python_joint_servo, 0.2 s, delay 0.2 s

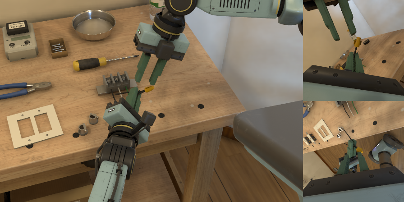R joints -35 124 40 91 131 -71 72, 480 -338 193, 21 34 -92, -75 -54 -37, 26. L joints 86 -15 -105 55 88 14 133, 509 -336 129, 30 -95 0, -56 -18 -81, 3. Torso joints 210. Camera 166 287 813, 30 -64 -71, -89 -45 2
right.servo_j([-0.618, 2.159, 0.706, 1.594, 2.288, -1.231, 1.263])
right.gripper.move(0.026)
left.servo_j([1.496, -0.270, -1.840, 0.961, 1.532, 0.252, 2.326])
left.gripper.move(0.003)
torso.move(0.210)

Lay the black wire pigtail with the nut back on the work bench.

right.servo_j([-0.756, 2.282, 0.788, 1.474, 2.239, -1.414, 0.611])
left.servo_j([1.475, -0.266, -1.798, 0.959, 1.467, 0.224, 1.875])
left.gripper.move(0.000)
